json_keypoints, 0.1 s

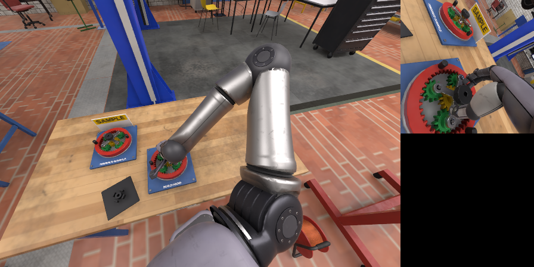R 396 -72 76, -1 0 -100, 100 7 -1, 45, tips 13 10 105, 20 68 105, 5 68 105, -8 33 55. Base. Head -35 54. Camera 110 -44 589, 48 -34 -81, -57 -82 0
{"arm": {"points": [398.2, -72.1, 195.6, 364.0, -74.8, 76.1, 428.9, -70.2, 75.2], "thumb": [12.6, 10.2, 104.5], "index": [20.0, 67.9, 105.4], "middle": [5.2, 67.8, 105.4], "ring": [-8.1, 33.5, 55.3]}, "base": [0.0, 0.0, 0.000], "head": [-0.611, 0.944]}

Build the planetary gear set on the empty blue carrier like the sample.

{"arm": {"points": [396.6, -71.6, 195.2, 371.6, -93.9, 75.4, 419.8, -49.7, 75.0], "thumb": [12.9, 9.5, 104.5], "index": [19.6, 67.9, 105.3], "middle": [5.2, 68.0, 105.5], "ring": [-8.2, 34.0, 54.8]}, "base": [0.0, 0.1, 0.000]}
